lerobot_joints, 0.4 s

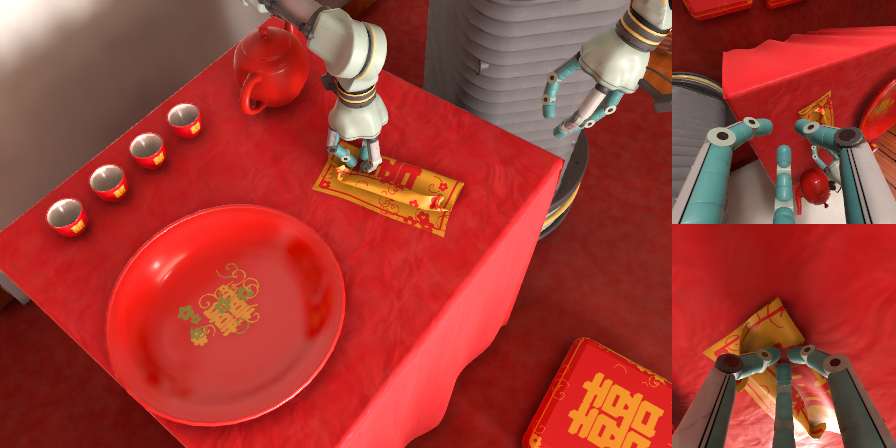R joints 99 70 -110 113 -121 93 108, 420 -390 16, 2 -1 -100, 5 100 -1, 11, tips 0 -14 146, 12 7 146, -12 7 146. L joints 94 14 -84 94 -110 85 28, 500 -89 143, 7 -42 -90, 88 -40 25, 30, tips 0 23 147, 20 -12 146, -20 -12 147. Torso joints 190. Camera 1092 -439 831, -55 -1 -83, 10 99 -7
{"right_j1.pos": 99.3, "right_j2.pos": 70.1, "right_j3.pos": -109.7, "right_j4.pos": 113.5, "right_j5.pos": -120.8, "right_j6.pos": 93.1, "right_j7.pos": 108.3, "right_grip.pos": 8, "right_thumb_x.pos": 0.0, "right_thumb_y.pos": -13.6, "right_thumb_z.pos": 146.3, "right_index_x.pos": 11.8, "right_index_y.pos": 6.9, "right_index_z.pos": 145.9, "right_middle_x.pos": -11.6, "right_middle_y.pos": 6.7, "right_middle_z.pos": 146.3, "left_j1.pos": 93.8, "left_j2.pos": 14.4, "left_j3.pos": -83.6, "left_j4.pos": 93.5, "left_j5.pos": -110.0, "left_j6.pos": 84.9, "left_j7.pos": 28.0, "left_grip.pos": 21, "left_thumb_x.pos": 0.0, "left_thumb_y.pos": 22.7, "left_thumb_z.pos": 146.5, "left_index_x.pos": 20.0, "left_index_y.pos": -11.9, "left_index_z.pos": 146.4, "left_middle_x.pos": -19.9, "left_middle_y.pos": -11.6, "left_middle_z.pos": 146.6, "t1.pos": 189.7}

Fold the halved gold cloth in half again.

{"right_j1.pos": 99.1, "right_j2.pos": 69.7, "right_j3.pos": -109.6, "right_j4.pos": 111.9, "right_j5.pos": -120.5, "right_j6.pos": 92.8, "right_j7.pos": 107.2, "right_grip.pos": 21, "right_thumb_x.pos": 0.0, "right_thumb_y.pos": -23.5, "right_thumb_z.pos": 146.9, "right_index_x.pos": 19.7, "right_index_y.pos": 11.4, "right_index_z.pos": 146.7, "right_middle_x.pos": -19.0, "right_middle_y.pos": 11.0, "right_middle_z.pos": 146.9, "left_j1.pos": 93.8, "left_j2.pos": 14.3, "left_j3.pos": -83.6, "left_j4.pos": 93.4, "left_j5.pos": -110.0, "left_j6.pos": 84.9, "left_j7.pos": 28.0, "left_grip.pos": 21, "left_thumb_x.pos": 0.0, "left_thumb_y.pos": 22.9, "left_thumb_z.pos": 146.4, "left_index_x.pos": 19.8, "left_index_y.pos": -11.8, "left_index_z.pos": 146.4, "left_middle_x.pos": -19.8, "left_middle_y.pos": -11.6, "left_middle_z.pos": 146.6, "t1.pos": 189.7}
